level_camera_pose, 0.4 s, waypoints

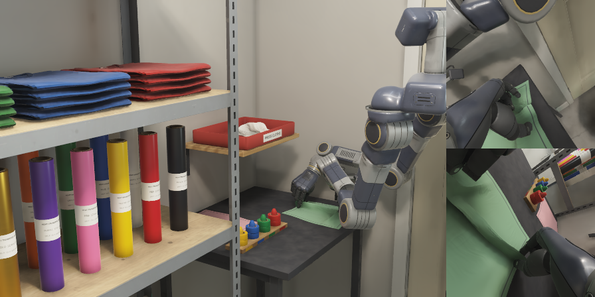R 292 713 2097, -26 95 20, -60 0 -80, 0, tips 14 39 125, 16 53 126, 6 45 63, -10 43 56, -22 42 51. L 445 700 1963, 2 100 2, -63 3 -78, 36, tips 15 -16 124, 15 -90 125, 6 -44 75, -10 -40 66, -21 -39 60. Base. Camera 1490, 0 22 97, 100 2 0
R573678774474595520440500420000t500500500i500500500m500500500r500500500l500500500 L611675741502600502437503422036t500500500i500500500m500500500r500500500l500500500 B500500500

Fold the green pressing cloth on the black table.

Rt502519493i504480492m500500501 L611678741502600502437503422029t500497500i500510500
